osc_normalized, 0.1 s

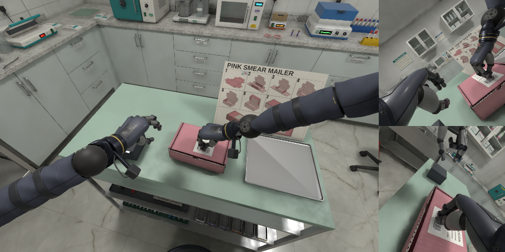R 505 -57 952, 7 14 -99, 41 90 15, 0, tips 15 55 119, 22 44 122, 5 42 120, -10 43 56, -22 42 51. L 492 123 1060, 50 -28 -82, -72 40 -57, 28, tips 15 -25 125, 24 -68 126, 6 -69 125, -10 -40 66, -22 -39 59. Base. Head 0 49. Camera 126 0 1516, 66 0 -75, 0 -100 0

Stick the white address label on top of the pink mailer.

[0.000, 0.000, 0.000, 0.000, 0.000, 0.000, 1.00, 0.000, 0.000, 0.000, 0.000, 0.000, 0.000, 0.000, 0.000, 0.000, 0.000, 0.000, 0.000, 0.000, 0.000, 0.000, 0.000, 0.000, 0.000, 0.000, 0.000, 0.000, 0.41, 0.000, 0.000, 0.000, 0.000, 0.000, 0.000, 0.000, 0.000, 0.000, 0.000, 0.000, 0.000, 0.000, 0.000, 0.000, 0.000, 0.000, 0.000, 0.000, 0.000]
